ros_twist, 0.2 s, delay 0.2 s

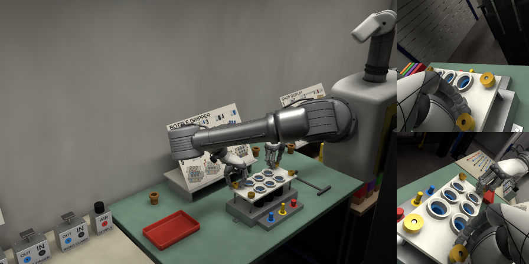R 490 -137 148, -1 -2 -100, -1 100 -2, 21, tips 15 32 134, 26 70 135, 6 68 135, -11 46 61. L 491 124 148, 1 0 -100, 58 82 0, 22, tips 15 -32 134, 26 -70 135, 7 -70 135, -11 -46 60. Base. Camera -432 1122 1016, 69 -59 -42, -66 -75 -1

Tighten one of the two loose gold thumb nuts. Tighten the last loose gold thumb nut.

right_twist: {linear: {x: 0.002, y: -0.002, z: 0.000}, angular: {x: 0.02, y: -0.01, z: -1.96}}
right_gripper: {position: 0.007}
right_thumb: {thumb_x: 0.000, thumb_y: 0.000, thumb_z: 0.000}
right_index: {index_x: 0.000, index_y: 0.000, index_z: 0.000}
right_middle: {middle_x: 0.000, middle_y: 0.000, middle_z: 0.000}
right_ring: {ring_x: 0.000, ring_y: 0.000, ring_z: 0.000}
left_twist: {linear: {x: -0.002, y: -0.002, z: -0.002}, angular: {x: -0.01, y: 0.01, z: -1.88}}
left_gripper: {position: 0.007}
left_thumb: {thumb_x: 0.000, thumb_y: 0.000, thumb_z: 0.000}
left_index: {index_x: 0.000, index_y: 0.000, index_z: 0.000}
left_middle: {middle_x: 0.000, middle_y: 0.000, middle_z: 0.000}
left_ring: {ring_x: 0.000, ring_y: 0.000, ring_z: 0.000}
cmd_vel: {linear: {x: 0.000, y: 0.000}, angular: {z: 0.00}}
